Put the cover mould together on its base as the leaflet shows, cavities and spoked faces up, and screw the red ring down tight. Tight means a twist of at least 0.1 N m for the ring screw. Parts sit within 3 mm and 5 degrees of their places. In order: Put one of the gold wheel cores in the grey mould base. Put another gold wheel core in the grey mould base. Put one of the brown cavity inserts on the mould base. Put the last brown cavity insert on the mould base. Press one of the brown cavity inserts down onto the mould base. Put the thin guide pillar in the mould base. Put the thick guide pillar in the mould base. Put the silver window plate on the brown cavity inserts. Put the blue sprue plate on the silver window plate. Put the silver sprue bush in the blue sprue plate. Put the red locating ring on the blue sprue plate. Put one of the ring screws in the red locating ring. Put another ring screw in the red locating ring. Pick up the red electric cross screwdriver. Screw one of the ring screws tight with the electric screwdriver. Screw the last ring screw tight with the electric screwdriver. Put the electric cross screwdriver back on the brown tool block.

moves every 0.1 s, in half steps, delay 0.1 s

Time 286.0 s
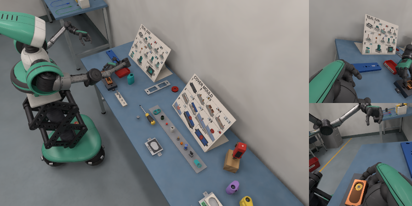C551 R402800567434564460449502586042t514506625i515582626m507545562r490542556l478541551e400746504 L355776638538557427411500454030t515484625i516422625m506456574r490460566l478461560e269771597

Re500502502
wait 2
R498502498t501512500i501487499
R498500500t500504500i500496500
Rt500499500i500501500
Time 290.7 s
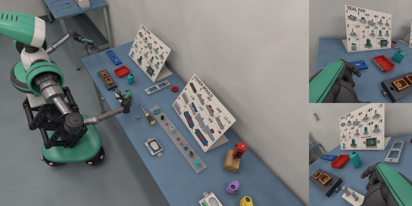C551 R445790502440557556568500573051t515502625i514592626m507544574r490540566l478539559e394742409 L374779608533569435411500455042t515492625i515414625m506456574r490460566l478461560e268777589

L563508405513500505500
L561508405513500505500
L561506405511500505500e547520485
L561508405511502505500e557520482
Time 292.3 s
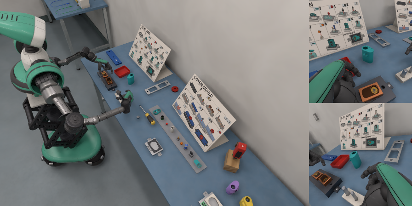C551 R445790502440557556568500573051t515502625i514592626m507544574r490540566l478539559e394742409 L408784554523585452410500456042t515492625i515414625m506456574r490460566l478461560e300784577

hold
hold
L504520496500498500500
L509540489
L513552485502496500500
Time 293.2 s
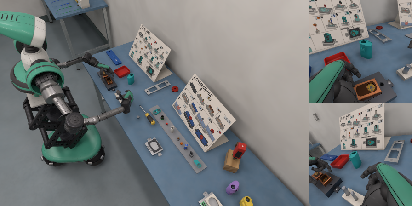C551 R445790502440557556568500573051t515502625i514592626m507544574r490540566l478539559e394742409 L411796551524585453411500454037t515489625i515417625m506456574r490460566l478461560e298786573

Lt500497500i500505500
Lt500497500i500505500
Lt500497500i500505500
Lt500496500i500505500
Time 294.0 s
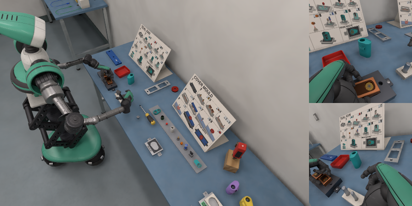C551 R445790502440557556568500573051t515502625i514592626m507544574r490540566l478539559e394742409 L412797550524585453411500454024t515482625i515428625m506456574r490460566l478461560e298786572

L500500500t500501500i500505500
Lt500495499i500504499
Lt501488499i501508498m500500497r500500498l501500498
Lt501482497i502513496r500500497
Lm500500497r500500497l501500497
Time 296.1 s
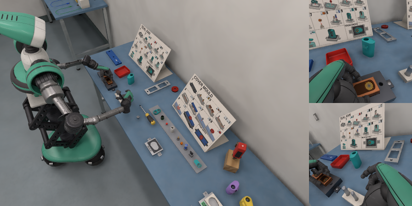C551 R445790502440558556568500573051t515502625i514592626m507544574r490540566l478539559e394742409 L411798550528584454416499446021t515479625i515432625m506455563r490458556l478458551e297786573

L500504498t500496499i500504499
Lt500501500i500499500
Lt500502500
L500500500t500502500i500498500
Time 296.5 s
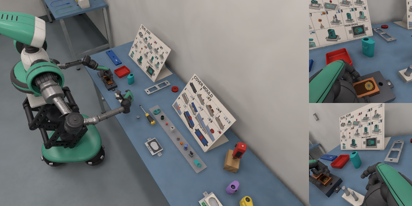C551 R445790502440557556568500573051t515502625i514592626m507544574r490540566l478539559e394742409 L411798550528584455416499446023t515481624i515430625m506455563r490458556l478458551e297786573

L496488504t500503500i500498500
L493470511t500506500i500493500m500501502r500501502l500501501
L488448521t500507500i500490500m500501506r500503503
L481436532498500498500t500505500r500501506l500501504
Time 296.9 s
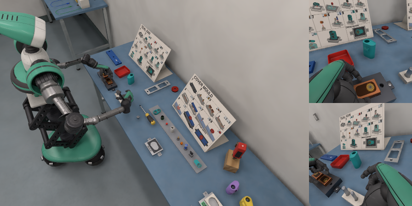C551 R445790502440557556568500573051t515502625i514592626m507544574r490540566l478539559e394742409 L410794551528585455416499446029t515485625i515425625m506456564r490458557l478459551e297786574

L468446558494502497500t500502500m500500506r500501504
L454464581489504493500m500500506r500500503l501501506
L445480596487504491500r500500502
L442486598485504491500m500500503r500500502l501501504
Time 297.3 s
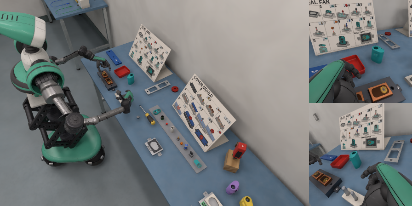C551 R445790502440557556568500573051t515502625i514592626m507544574r490540566l478539559e394742409 L402784566531580449415500447036t515488624i515419625m506456573r490460562l479461558e289783582

L443490598485504491500r500500502l500500502
L443490598485504491500r500500502l500500501
L443490598485504491500r500500502
L443488598485504491500
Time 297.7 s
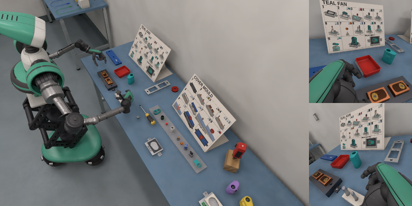C551 R445790502440557556568500573051t515502625i514592626m507544574r490540566l478539559e394742409 L391781586534573441413500450036t515488624i515419625m506456574r490460565l479461559e275778589

L445490598485504491500
L447490596485504491500
L450490587487502491500
L456490579487502493500
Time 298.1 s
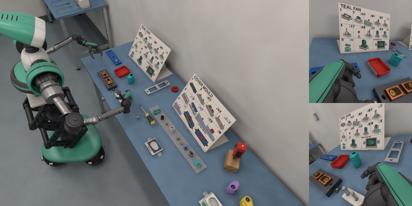C551 R445790502440557556568500573051t515502625i514592626m507544574r490540566l478539559e394742409 L382779603536565434412500452036t515488624i515419625m506456574r490460566l479461559e269775592

L460494566489504495500
L467494556491504495500
L476496543494502497500
L483496532496500498500
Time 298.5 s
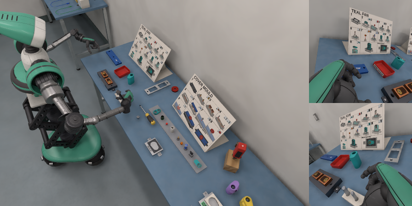C551 R445790502440557556568500573051t515502625i514592626m507544574r490540566l478539559e394742409 L374778617538559428411500454036t515488624i515419625m506456574r490460566l479461559e267772594

L490498517498500498500
hold
hold
hold
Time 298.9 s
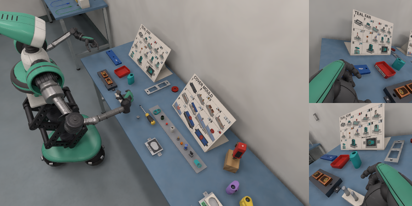C551 R445790502440557556568500573051t515502625i514592626m507544574r490540566l478539559e394742409 L373777619538558428411501454036t515488624i515419625m506456574r490460566l479461559e267772595

R495512511t500505500i501496500
R490526519t500511500i501491500
R482532524t500511500i500490500
R482528524t500504500i500497500
R484522520t500503500i500496500
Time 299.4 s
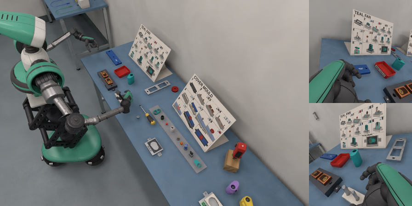C551 R443794505440557555568500573038t515511625i515584626m507544574r490540566l478539559e394745411 L373777619538558428411501454036t515488624i515419625m506456574r490460566l479461559e267772595

R487514513502500500500t500502500i500496500
R493506507
Rt500503500i500495500
Rt500504500i500495500
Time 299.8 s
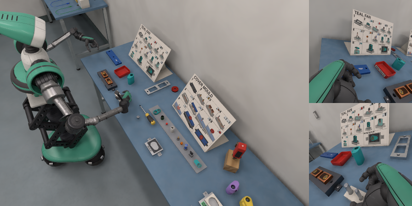C551 R441798508440557556568500573033t515514625i515579626m507544574r490540566l478539559e393748412 L373777619538558428411501454036t515488624i515419625m506456574r490460566l479461559e267772595

Rt500504500i500494500
Rt500504500i500494500
Rt500504500i500494500
Rt500504500i500493500
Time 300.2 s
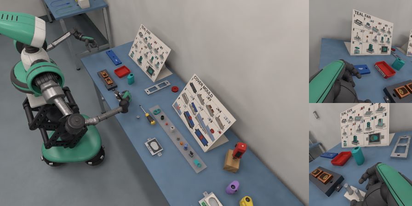C551 R441798508440557556568500573025t515518625i515573626m507544574r490540566l478539559e393748412 L373777619538558428411501454036t515488624i515419625m506456574r490460566l479461559e267772595

Rt500505500i500493500
Rt500505500i500493500
Rt500505500i501493500
Rt500505500i501493500
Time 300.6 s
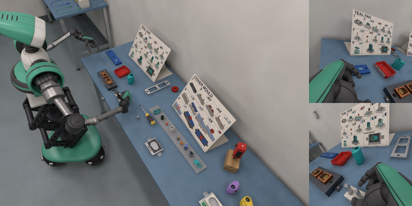C551 R441798508440557556568500573014t515524625i515564626m507544574r490540566l478539559e393748412 L373777619538558428411501454036t515488624i515419625m506456574r490460566l479461559e267772595

Rt500505500i501493500
Rt500505500i501493500
Rt500505500i501493500
Rt499506500i500494499
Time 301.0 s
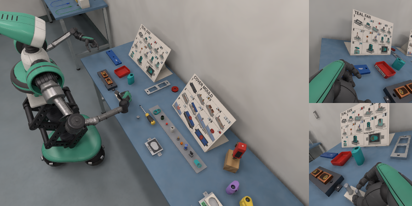C551 R441798508440557556568500573005t515530625i517555626m507544574r490540566l478539559e393748412 L373777619538558428411501454036t515488624i515419625m506456574r490460566l479461559e267772595

Rt499506500i500496499
Rt500505498i500495498
Rt501509497i502491497m500500498r500500498l501500498
Rt501513495i502487495m500500497r500500497
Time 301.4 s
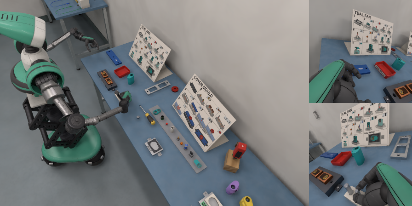C551 R441798508440557556568500573001t515531625i517552626m507544574r490540566l478539559e393748412 L373777619538558428411501454036t515488624i515419625m506456574r490460566l479461559e267772595

Rt502515495i502490496m500500497l501500497
Rt502514496m500500497r500500497
R498490500i501493497m500500497r500500497l500500498
R498474500m500500497r500500497l500500498e505478491
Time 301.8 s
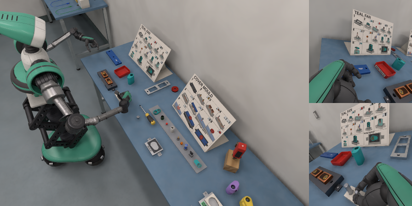C551 R441798508440557556568500573001t515530625i518549625m507544570r490540562l479540556e393748412 L373777619538558428411501454036t515488624i515419625m506456574r490460566l479461559e267772595

R496454504
R495432515m500500497r500500497l500501498
R485422532
R475420553m500500497r500501497l500501498
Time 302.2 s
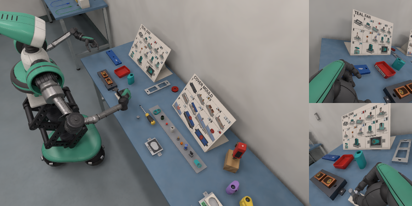C551 R440787510440557556568500573001t515530625i517549625m507544567r490540559l479540554e395741409 L373777619538558428411501454036t515488624i515419625m506456574r490460566l479461559e267772595

R461440570498500500500
R448466584m500501497l500501498
R442494584500500498500r499501499
R445514576
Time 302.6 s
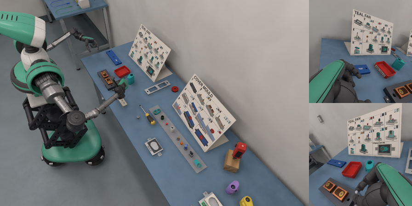C551 R433778523440558555568501573002t515530625i517549625m507544564r491541557l479541552e397740411 L373777619538558428411501454036t515488624i515419625m506456574r490460566l479461559e267772595

R454530559
R464540542500500500500i501494498r500502499
R476542524
R487538513
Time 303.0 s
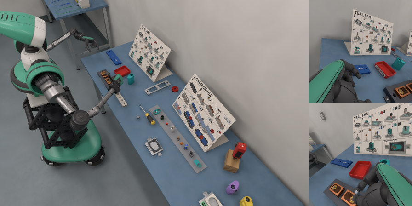C551 R423784537440558555568500574002t515530625i517549625m507545563r490543556l478542551e399749418 L373777619538558428411501454036t515488624i515419625m506456574r490460566l479461559e267772595

R494526505
Rt503515496
R500502500
R500500500
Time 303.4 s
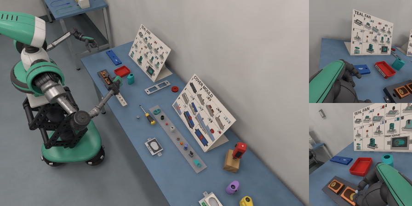C551 R422789538440558555568500574001t515531625i517550625m507545563r490543556l478542551e398750419 L373777619538558428411501454036t515488624i515419625m506456574r490460566l479461559e267772595

hold
Ri501491497
R500504500498500504500e504496502
R500510500497500510500
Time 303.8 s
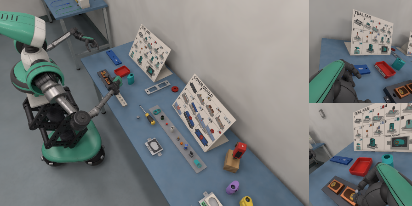C551 R422789538440558555568500574001t515532625i517551625m507545563r490543556l478542551e398750419 L373777619538558428411501454036t515488624i515419625m506456574r490460566l479461559e267772595

R500514500497500510500
R498516498499500508500
R498510498
hold
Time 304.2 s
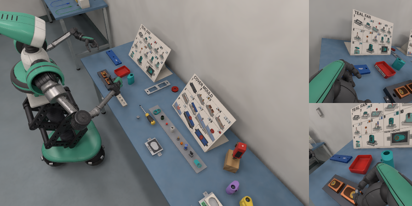C551 R422791538437555554568505573001t515532625i517551625m507545563r490543556l478542551e398751420 L373777619538558428411501454036t515488624i515419625m506456574r490460566l479461559e267772595

hold
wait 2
R500500500502500502500
R500500500504500502500
R500502500504500502500
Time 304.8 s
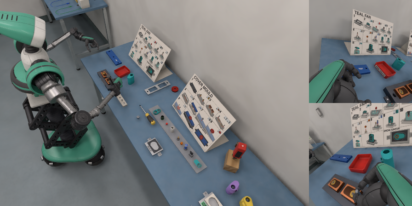C551 R422792537436554555568505573001t515532625i517551625m507545563r490543556l478542551e398752420 L373777619538558428411501454036t515488624i515419625m506456574r490460566l479461559e267772595

R498504500504500502500
R498508500
R498512500502500502500
R500512500
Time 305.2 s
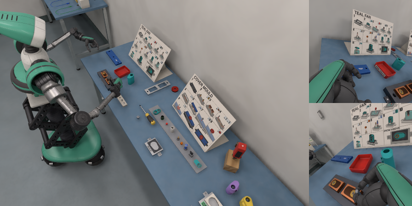C551 R422793537436552556568504574001t515532625i517551626m507545563r490543556l478542551e397753420 L373777619538558428411501454036t515488624i515419625m506456574r490460566l479461559e267772595

R500512500
R500514500
R500500500500500500500
Rt499513496
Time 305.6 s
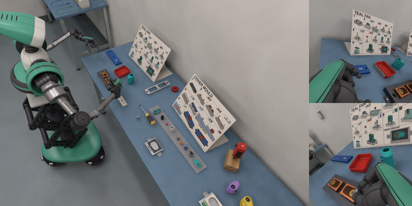C551 R422794538435551557568504574001t518532625i517551625m507545563r490543556l478542551e396755421 L373777619538558428411501454036t515488624i515419625m506456574r490460566l479461559e267772595

Rt499510497i502491496
hold
hold
hold
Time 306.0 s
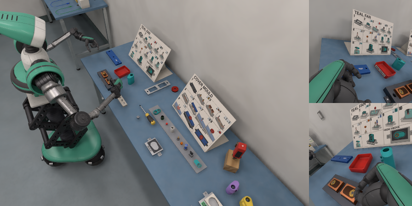C551 R422794538435551557568504574000t517538623i518548625m507545563r490543556l478542551e396754421 L373777619538558428411501454036t515488624i515419625m506456574r490460566l479461559e267772595

hold
hold
hold
hold
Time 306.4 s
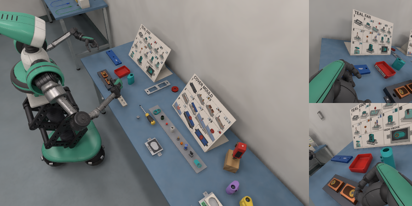C551 R422794538435551557568504574000t517538623i518548625m507545563r490543556l478542551e396754421 L373777619538558428411501454036t515488624i515419625m506456574r490460566l479461559e267772595

Re492510501
R500498500e480528506
Re467546511
Re459554516
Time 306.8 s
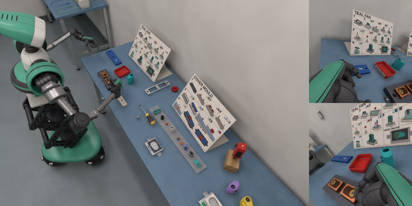C551 R422794538435551557567504574000t517538623i518548625m507545563r490543556l478542551e395757421 L373777619538558428411501454036t515488624i515419625m506456574r490460566l479461559e267772595

R502500500e456556522
R502498500500502498500e453556529
R502498500e451556535
R502498500e450556543
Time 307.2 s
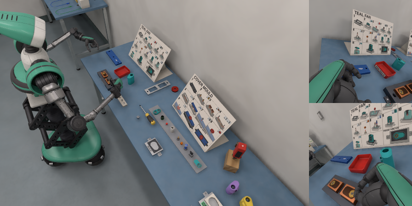C551 R422794538436551557568504573000t517538623i518548625m507545563r490543556l478542551e384770427 L373777619538558428411501454036t515488624i515419625m506456574r490460566l479461559e267772595

R502500500e458546542
Re477526526
R500500500
hold
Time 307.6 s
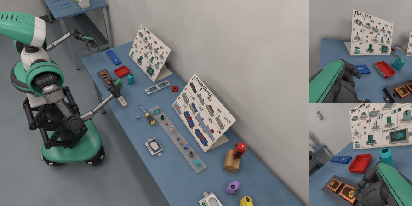C551 R422794538436551557568504573000t517538623i518548625m507545563r490543556l478542551e378777433 L373778619538558428411501454036t515488624i515419625m506456574r490460566l479461559e267772595

hold
R502482500 L496496484t500497500i500503500
R506464495t499504499i500497499m500499503r500499502l500499501 L492490465t500496500i500504500
R520456482498508498500t498497500i498508500m500498507r500498507l501498505 L488486439t501492499i501508499m500500498r500500498l500500498
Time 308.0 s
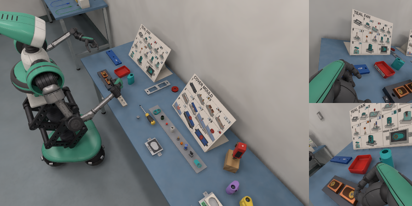C551 R422792538435551557568504573000t517538623i518548625m507545563r490543556l478542551e378777433 L372777617538558428411501454034t515487625i515420625m506456574r490460566l479461559e266772594

R535462464496518496500t498492501i498518502m500500508r500499506l500499505 L484482423t500500499i500501500m500500501r500500501l501500500
R539476450495528494500i497515501m500500506r500499504l500499504 L481480413t499500500r500500501l500500501
R536490440495534494500i498508500m500500502r500500502 L481480415t500502501
R532498440493538495500i499501499m499500502r500500502l500500502 L484482423
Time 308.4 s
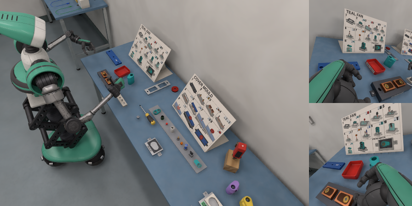C551 R430785529448555565579503561008t515531624i515564626m507544571r490541562l478540556e376773424 L368773600538558428412501453030t515484624i515423625m506456575r490460566l479461560e258773585

R529500447493538495500t500499500m499500502r500500502 L487486435498502500500
R520500462493536495500r500500502l501500502 L489490451
R514500475494532497500m500500502 L492492465
R509498485494528497500r500499501 L496496482
